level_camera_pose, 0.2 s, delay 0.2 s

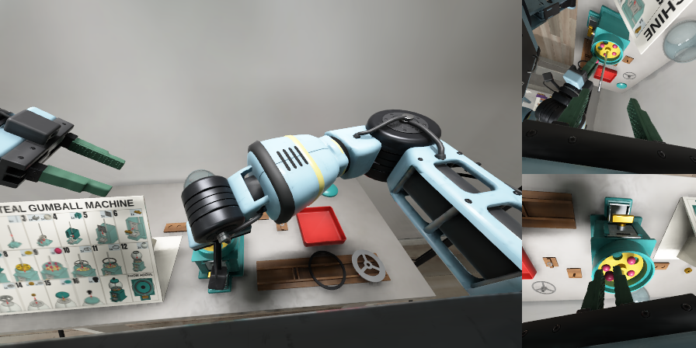R -89 394 209, -11 95 30, -94 0 -34, 15. L -264 203 222, 65 74 17, -25 0 97, 59. Base. Camera 575, 0 67 74, 100 0 0
R478598302489595530406500466015 L434551306565574517475500597059 B500500500

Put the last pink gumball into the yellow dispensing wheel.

R473600302488595530407500463009
